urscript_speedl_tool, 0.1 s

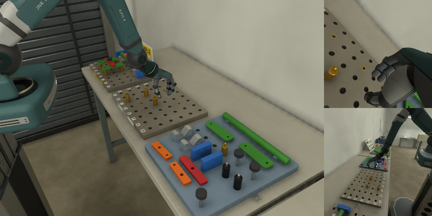R -23 555 973, 2 100 1, 82 -2 57, 33, tips 15 23 124, 24 71 125, 6 71 125. Base. Camera 1529, -3 54 84, 100 6 0

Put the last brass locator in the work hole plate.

speedl(in_tool([-0.224, 0.013, 0.001, 0.01, -0.01, 0.40]), a=5)
rq_move(166)
set_thumb([0.000, 0.000, 0.000])
set_index([0.000, 0.000, 0.000])
set_middle([0.000, 0.000, 0.000])
set_base([0.000, 0.000, 0.00])
